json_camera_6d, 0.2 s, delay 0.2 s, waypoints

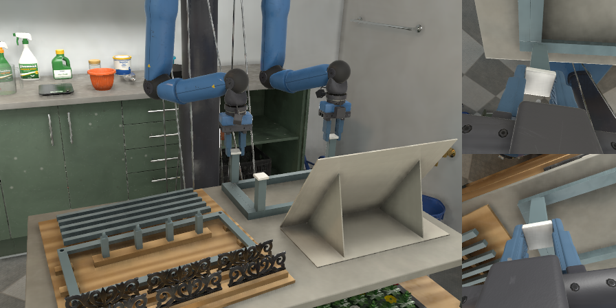R 12 -9 1405, -2 93 37, 97 -7 23, 33. L 347 -60 1532, -2 93 37, -97 8 -24, 33. Base. Camera 1492, 2 -93 -37
{"right": {"position": [0.012, -0.009, 1.405], "rotation": [-0.241, -0.363, 0.900, 0.970, -0.073, 0.230], "gripper": 0.033}, "left": {"position": [0.347, -0.060, 1.532], "rotation": [0.250, 0.360, -0.899, -0.968, 0.077, -0.239], "gripper": 0.033}, "base": [0.000, 0.000, 0.000]}

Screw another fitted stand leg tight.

{"right": {"position": [0.011, -0.008, 1.405], "rotation": [-0.244, -0.364, 0.899, 0.970, -0.075, 0.233], "gripper": 0.000}, "left": {"position": [0.348, -0.061, 1.531], "rotation": [0.475, 0.331, -0.815, -0.880, 0.162, -0.447], "gripper": 0.000}, "base": [0.000, 0.000, 0.000]}
